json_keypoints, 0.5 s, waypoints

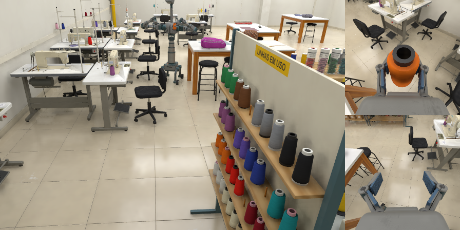R 481 -169 465, 78 45 -43, 50 -87 -1, 96. L 479 170 463, 78 -46 -43, -51 -86 0, 51. Base. Camera 5581 1490 1119, -88 -23 -43, -26 97 1
{"right": {"points": [387.2, -223.3, 516.1, 452.5, -119.0, 464.9, 509.9, -219.8, 464.2]}, "left": {"points": [385.1, 225.2, 514.7, 460.6, 139.6, 463.5, 496.5, 200.6, 463.4]}, "base": [0.0, 0.0, 0.000]}

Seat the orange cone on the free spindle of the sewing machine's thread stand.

{"right": {"points": [386.5, -223.1, 516.3, 451.9, -118.8, 465.1, 509.3, -219.6, 464.5]}, "left": {"points": [384.3, 225.5, 515.1, 462.3, 144.0, 464.0, 493.3, 196.7, 463.9]}, "base": [131.2, -2.2, 0.000]}
